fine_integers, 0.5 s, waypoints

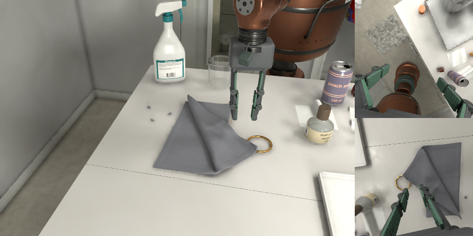R 458 -662 91, 7 -6 -100, -58 -82 0, 36. L 511 -2 272, 0 0 -100, 0 -100 0, 138. Camera 970 -1164 571, -70 42 -58, 52 85 -2
45762,-66171,9118,29629,-9387,1355,3554,51061,-156,27230,-31405,-8,-12,13796

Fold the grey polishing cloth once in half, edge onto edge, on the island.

53294,-65176,8486,29997,-8170,1580,3555,51037,-114,27244,-31412,-13,9,13800
